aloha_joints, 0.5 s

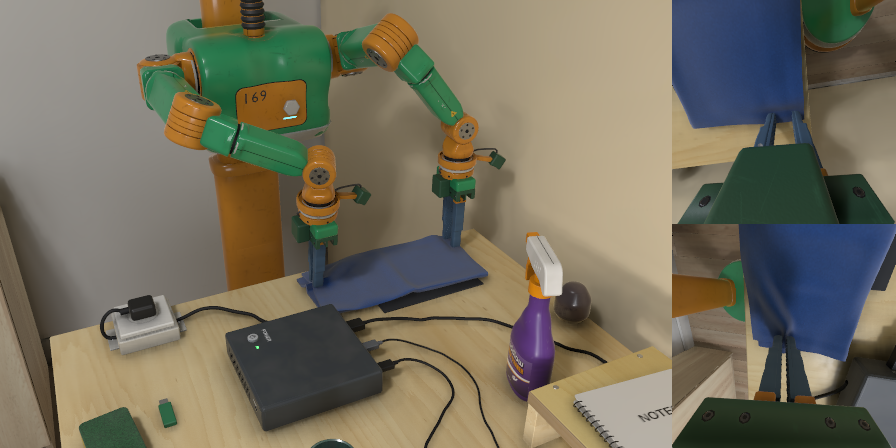R joints 91 4 -114 78 -74 70 -22, 339 -7 769, -15 0 -99, 99 0 -15, 5. L joints 113 -9 142 112 80 38 0, 309 290 761, 0 1 -100, -100 7 0, 22. Torso joints 718. Camera 1252 -361 1420, -80 35 -49, 41 91 -2
[1.978, -0.158, 2.483, 1.947, 1.389, 0.664, 0.002, 0.27, 1.596, 0.076, -1.992, 1.353, -1.297, 1.215, -0.376, 0.06, 0.718]

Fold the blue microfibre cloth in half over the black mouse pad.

[1.978, -0.158, 2.484, 1.947, 1.389, 0.663, 0.002, 0.27, 1.603, 0.080, -1.997, 1.367, -1.310, 1.206, -0.360, 0.45, 0.718]
